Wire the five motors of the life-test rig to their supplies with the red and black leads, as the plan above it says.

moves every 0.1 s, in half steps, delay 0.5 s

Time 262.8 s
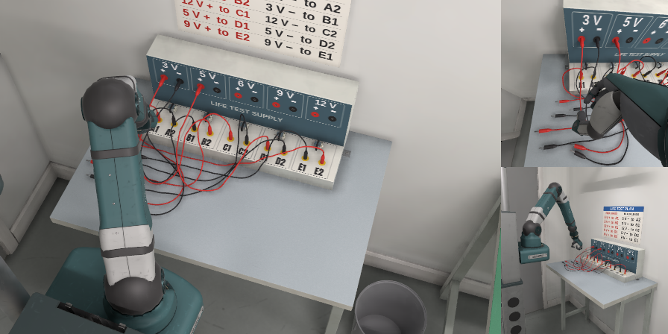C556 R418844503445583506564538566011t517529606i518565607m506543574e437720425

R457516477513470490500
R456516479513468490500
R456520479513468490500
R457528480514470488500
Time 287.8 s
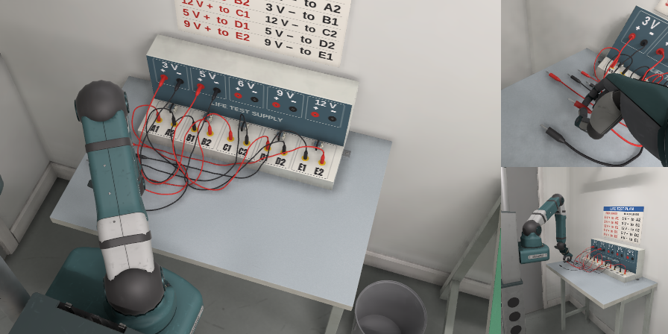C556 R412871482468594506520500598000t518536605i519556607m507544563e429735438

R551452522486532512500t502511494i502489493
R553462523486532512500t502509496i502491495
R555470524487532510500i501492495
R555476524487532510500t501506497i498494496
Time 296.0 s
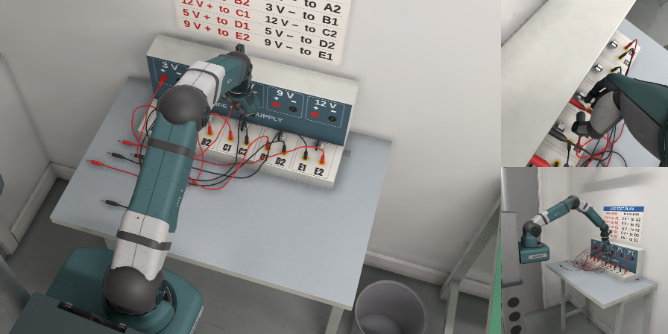C556 R487845527449578538576561476013t517528607i517566608m507544574e467741440

R448454440501490498500t500499501i500501501m500500501
R430466437502482497500
R424484442504474495500
R424500447506468495500
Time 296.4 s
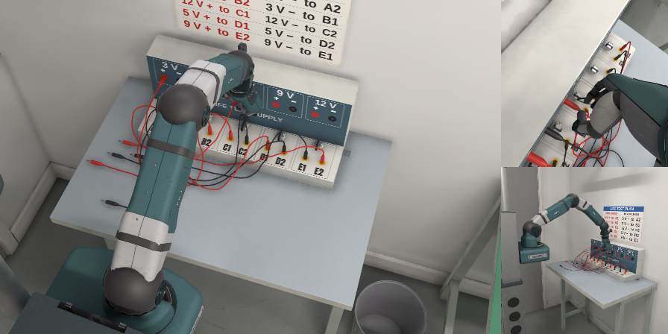C556 R488840523450577539575561475009t518530605i518564606m507544573e466735436

R431512455509464492500
R438516463509464492500
R440520467509464492500
R441522468510466490500
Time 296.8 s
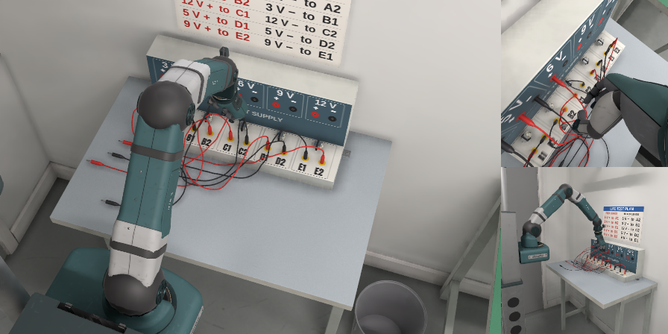C556 R476832512448577536578560484009t518530606i518564607m507544574e461724427

R444520468512466491500
R444518468510466490500
R444518468510466490500
R443518469510466490500
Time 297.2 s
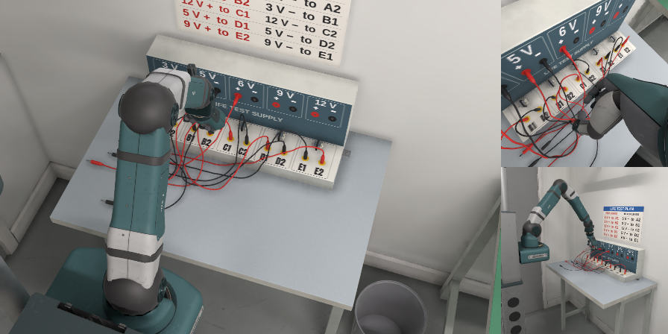C556 R462835502444579527583556509010t517529606i518565607m507544574e455717421

R443518469512466491500
R443518469512468491500
R443518469510468490500
R445518470510466490500
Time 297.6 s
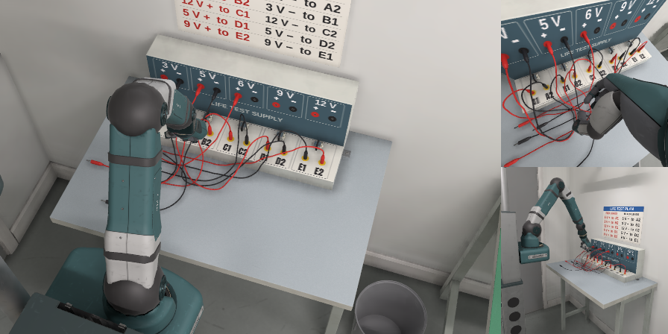C556 R450840495444581518581548534010t518529606i518565607m507544574e450715419

R446518469511466488500
R447520470513466490500
R447520470513468490500
R447518470510468490500
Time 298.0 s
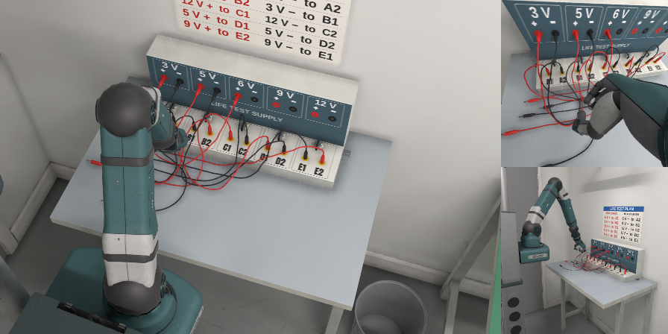C556 R439844488447584512573538557010t517529606i518565607m507544574e446714418

R447516470511468488500
R446516472513466490500
R446518472513468490500
R447522470513468490500
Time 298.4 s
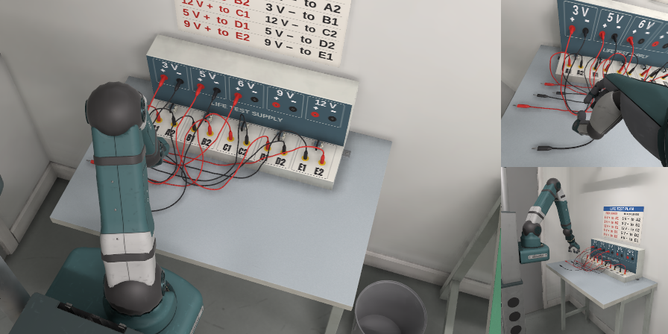C556 R428848481452588506558526577010t518529606i518565607m507544574e441715419

R447536464513468490500
R448550466514468491500
R456566472510474493500
R469578479508482496500
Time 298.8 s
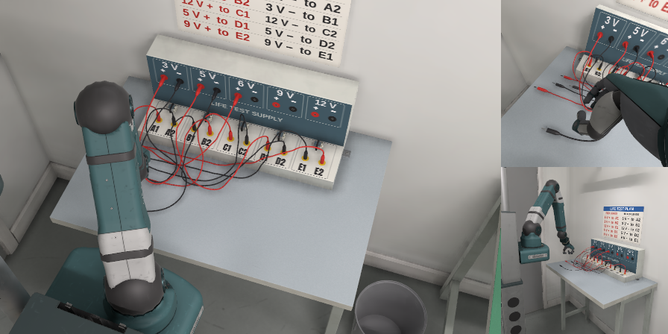C556 R417852475459591503538514591010t518529606i518565607m507544574e436716421

R481572488504490498500
R491558496
R496540499
R500528500502500501500
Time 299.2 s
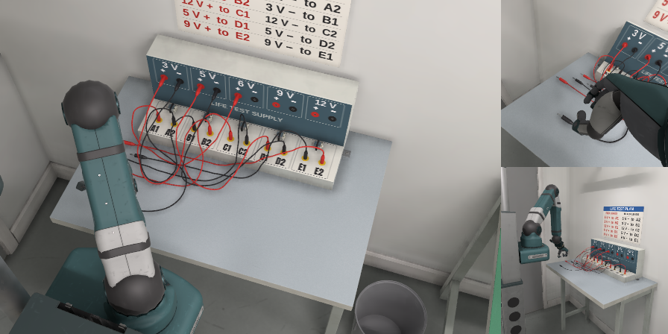C556 R407861469465594503516503599010t518529606i518565607m507544574e428723427

hold
R500504500500500500500
hold
hold
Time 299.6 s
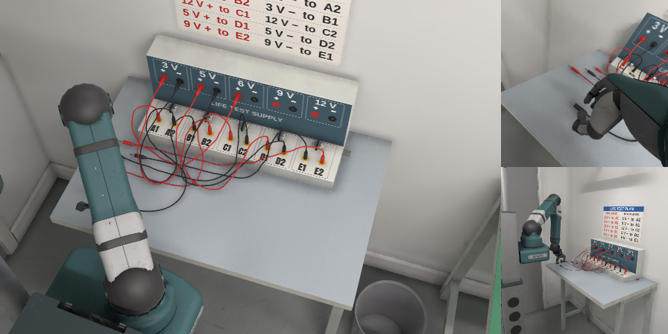C556 R404875467467594503510501600010t517529606i518565607m507544574e422737437

hold
R502512511
R503522522500502500500
R503524520
R504520508t500505500i500496500
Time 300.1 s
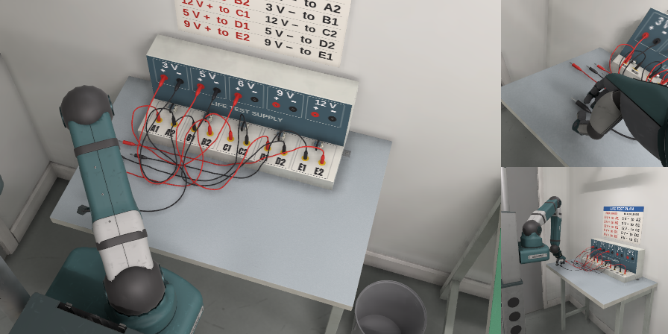C556 R404878467467594503510500600010t517529606i518565607m507544574e421741440

R503514502
R502508501i500496500
R500506503i501496500
Ri500496501
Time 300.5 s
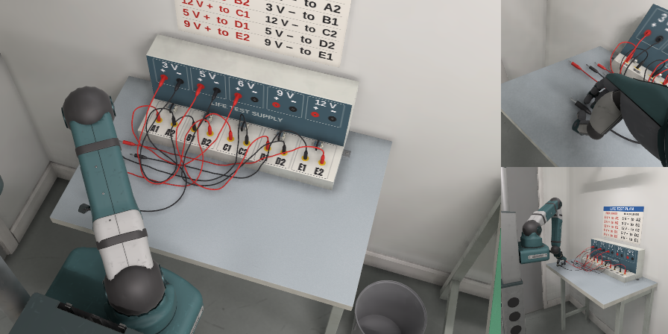C556 R404881470467594504511500599010t517529606i518565607m507544574e421744441

R500506503500500500500t499502501i500496501
Rt499503501i500496501
R500508500t500501499i501498499
Rt500506496i501494496m500500497
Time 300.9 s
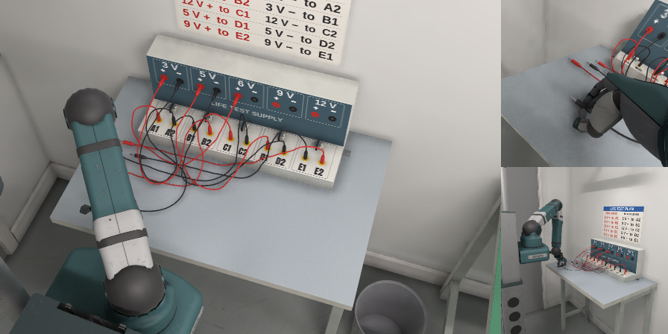C556 R404883470467594504511500599004t518533606i518561607m507544574e421746443

Rt501512494i502489493
Rt501513494i502489494m500500497
Rt501513494i502488494m500500497
R500504497m500500497
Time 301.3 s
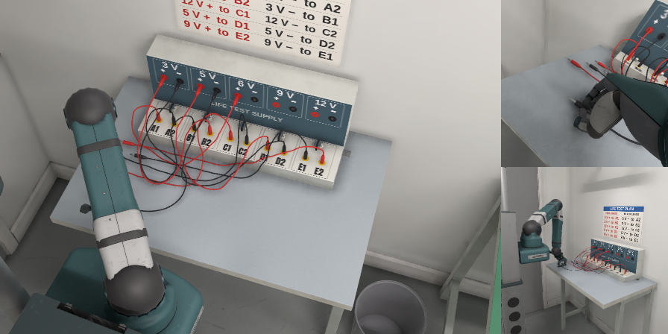C556 R404883471467594504511500599001t518534606i518557608m507544574e421746443

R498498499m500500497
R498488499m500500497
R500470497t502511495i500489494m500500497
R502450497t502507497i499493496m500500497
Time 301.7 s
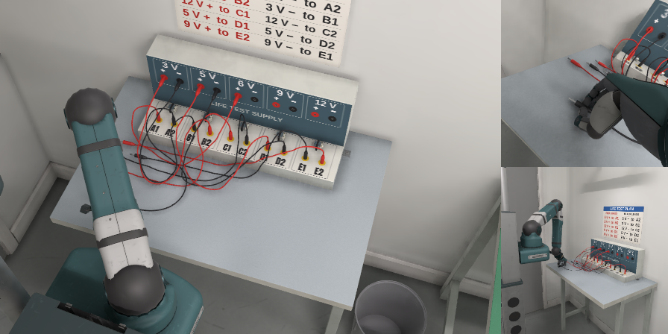C556 R404883471467594504511500599000t518536604i519556606m507544571e421747443

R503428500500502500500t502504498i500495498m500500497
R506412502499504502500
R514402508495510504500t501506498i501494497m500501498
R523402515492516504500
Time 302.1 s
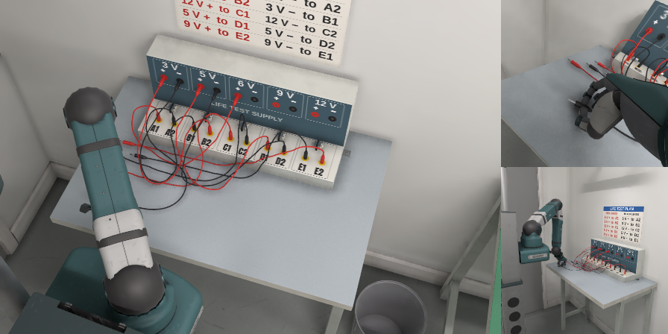C556 R404881470467594504511500599000t517536605i521556607m507544567e421745442

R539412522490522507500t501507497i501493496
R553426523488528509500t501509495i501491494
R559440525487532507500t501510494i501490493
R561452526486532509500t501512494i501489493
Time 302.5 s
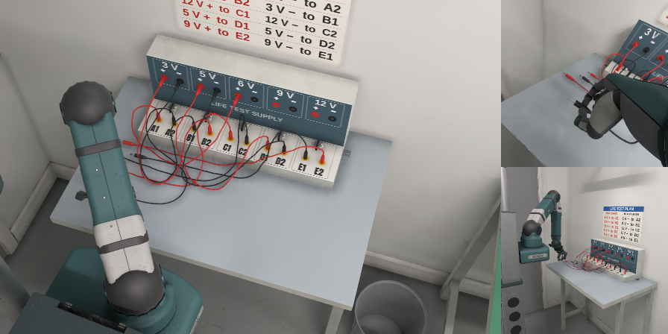C556 R405865471466594504513501599000t518536605i520556608m507544564e424731434

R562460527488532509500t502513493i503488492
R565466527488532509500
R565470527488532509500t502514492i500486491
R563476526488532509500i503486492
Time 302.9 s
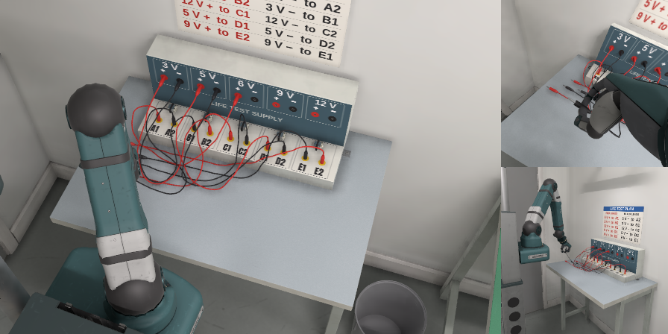C556 R414847475461592503531509595000t518536606i519556608m507545563e433715418

R565480527488532509500
R567484528488534509500t501512494i502488492
R567490528488534509500t501510495i502489493
R566496525488532509500t501509496i502490494
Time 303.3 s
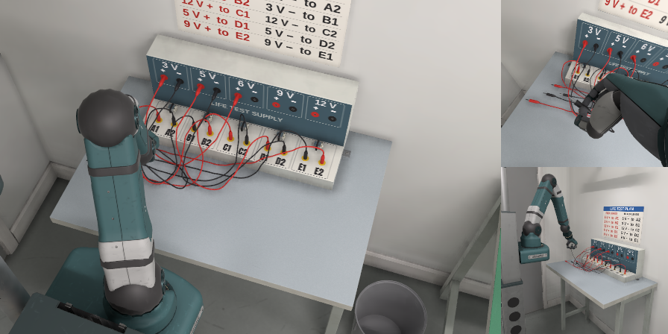C556 R427838480456590505552521583000t519537605i519556607m507545563e440709410

R566500525488532509500t501507497i501491495
R568502527490534510500t501506497i499493495
R569502528490534510500t501506497
R569500528490532510500t501507497i498493495
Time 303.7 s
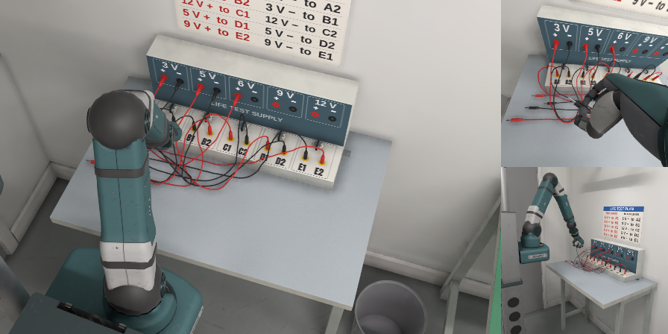C556 R440834486451587509568532565000t519537605i520555608m507545563e445708409

R568500527490532510500
R566498525490534510500
R568496527490532510500t502509496i502492495
R569494528490532510500t502510495i502490494
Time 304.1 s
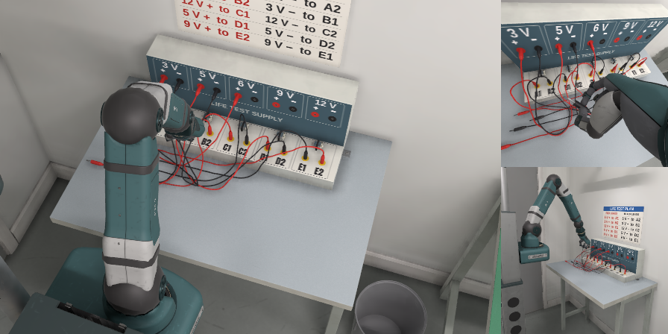C556 R453834492447584515579542544000t518536606i521555608m507545563e450711412

R569494528491534508500t502512494i503489493
R569496528491534508500t502513493i503487492
R571500532488532509500t501514492i503486491
R574506539488532509500
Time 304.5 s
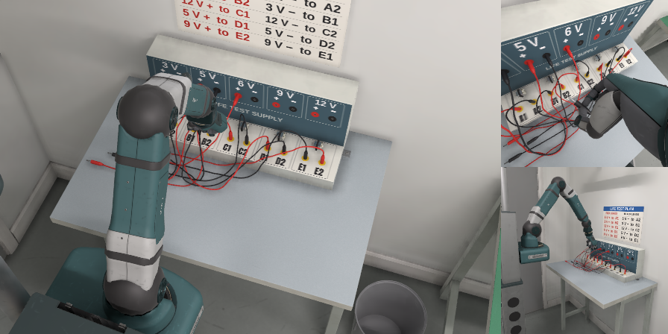C556 R467833498446581522584551519000t518536606i519556608m507545563e455714417

R564524544492526507500
R552538547495520504500
R533544543498512503500
R519544532
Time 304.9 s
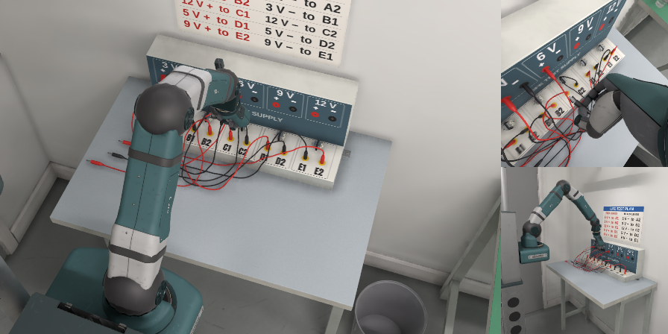C556 R481832504447579529582557494000t519536606i519555608m507545563e461719422

R508534519
R504522511t501511494i502487491
R502510507t501510495i502489492
R500504503t501506498i501492495m500500499
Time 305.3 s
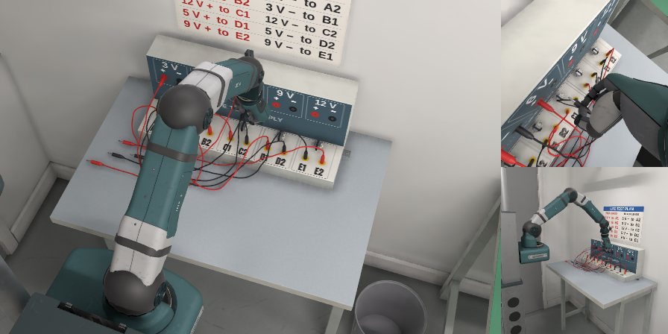C556 R494838514449579533576560476000t519537606i519555608m507545563e469730431

Rt500505498i500493495
R500500500500500500500
hold
hold
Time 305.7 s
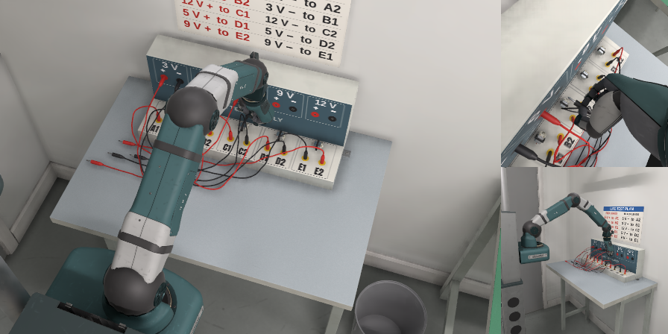C556 R496845518449579534576560475000t519537605i520556608m507545563e471737436

hold
hold
hold
R507500510508496496500
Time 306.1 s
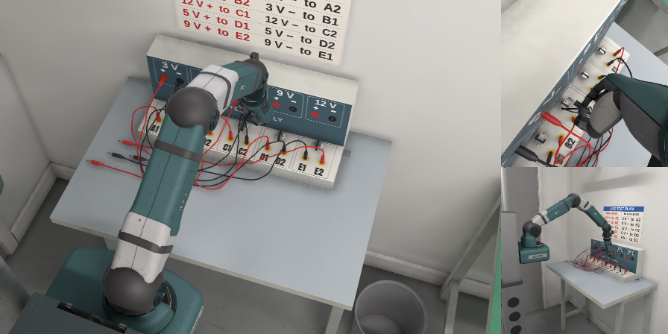C556 R496845518449579534576560476000t519536606i519556608m507545562e471738436

R511498521513494493500
R508498519509496494500
R505500514
R503502510
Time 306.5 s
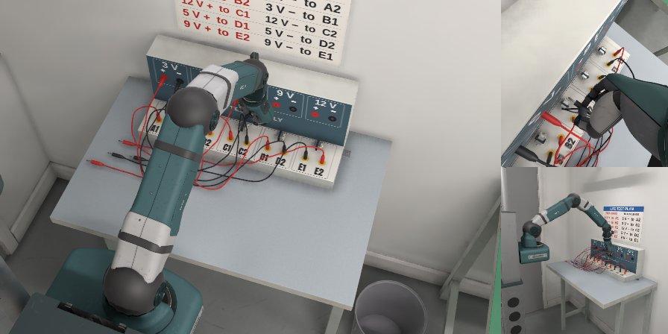C556 R496845518449579534576560476000t519536606i519556608m507545562e471738436

R502500507
R501500506
R501498506
hold
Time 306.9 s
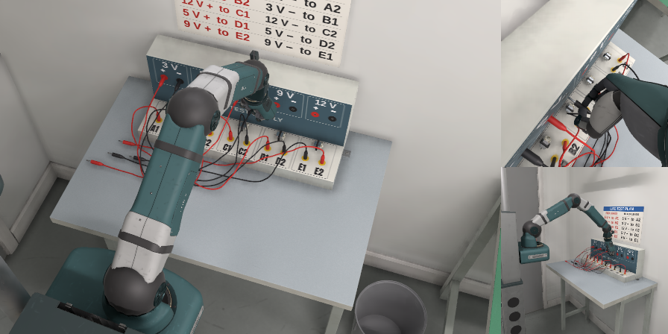C556 R498845522450578537579559482000t519536606i519556608m507545562e471738436

hold
hold
hold
hold
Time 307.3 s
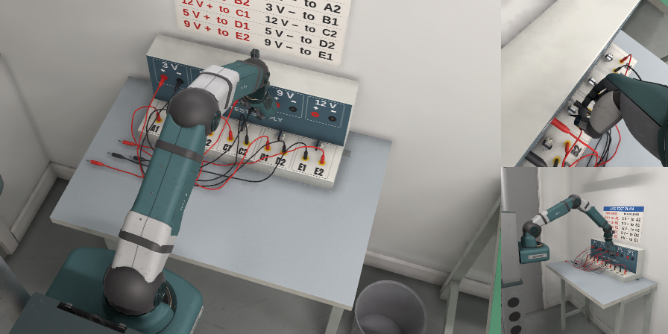C556 R498845524450578537579559482000t519536606i519556608m507545562e472740437

R503502510498506503500t501507497i502492495m500500501
R505502516494512505500t500506497i501494496
R505504514t500502499i500498499m499500500
R502502501t501499500i500501500m500500499
R495500484t502497500i500503500
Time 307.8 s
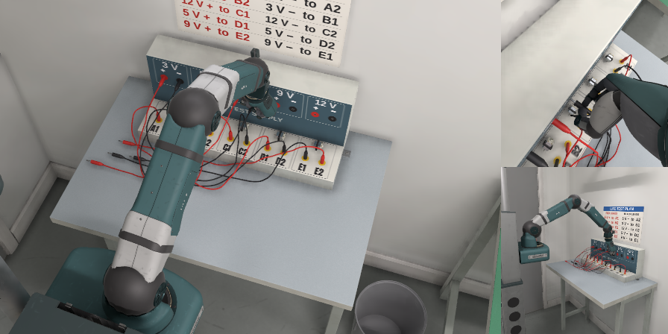C556 R498845524450578537579559482000t519536606i519556608m507545562e472740437

R489502472t501495500i499505500
R493502477t499494500i499507499m500499505
R497500490t498504501i500495500m499499513
Rt499504500i501495500
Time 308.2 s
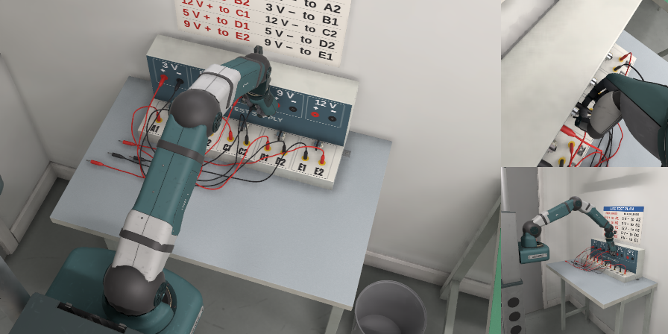C556 R499845526450578538576560476000t517536606i519556608m506545562e472743439

R500500503m500500507
Rt500503500i501495500
R502500501t500502500i500495500
R502500501t500502500i500495500
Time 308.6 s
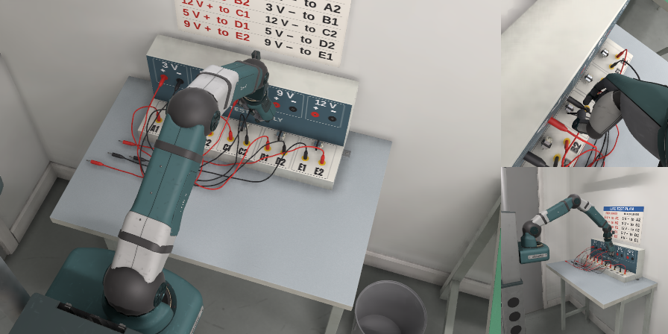C556 R498845521451578538576560476008t518530606i518562608m507544564e471739437

Rt500501498i500497497
R501500506t501508494i502491493m500500498
R501500508t502515490i503486489m500500497
R505498514t503517490i504485489m500500497
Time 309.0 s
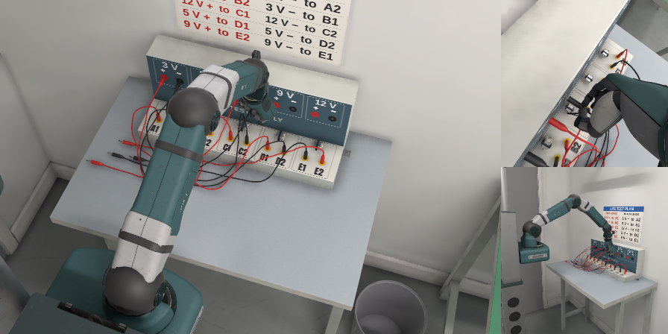C556 R498845522450578538576560476000t518536607i519555608m506543574e471739437

R505498519t503518490i504483488m500500497
R507498523m500500497
R507498523m500500497
Ri504482488m500500497
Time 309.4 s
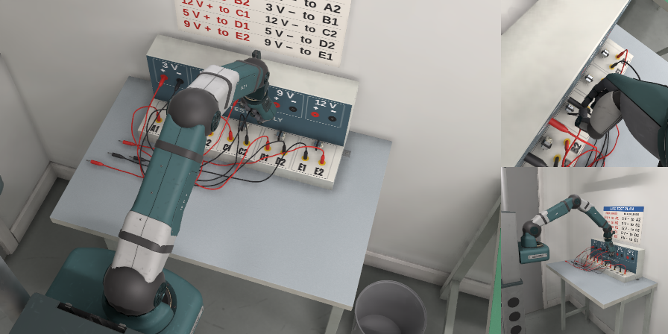C556 R498845522450578538576560476000t517536606i519553608m507543573e472740437

Ri504483488
R505498516t504511493i502489492m499500500
R505498514t503501498i500502497m500500505
R504498511t503493500i499512499
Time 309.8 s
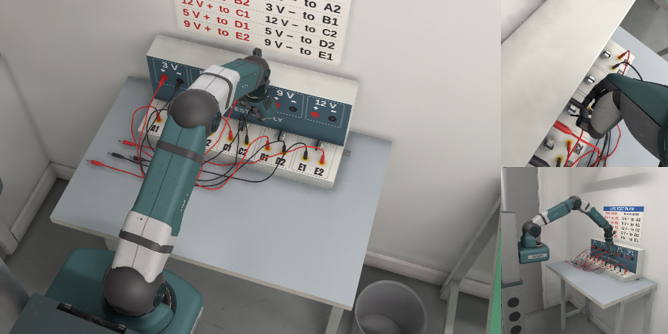C556 R498845524450578537576560475000t515537606i519553608m507544569e472742438

R501498506t503491502i498513500m500500506
R498500493t503491502i498511501m500500502
R497500488t501496501i499504501m500500502
R497500490t500499500m500500501
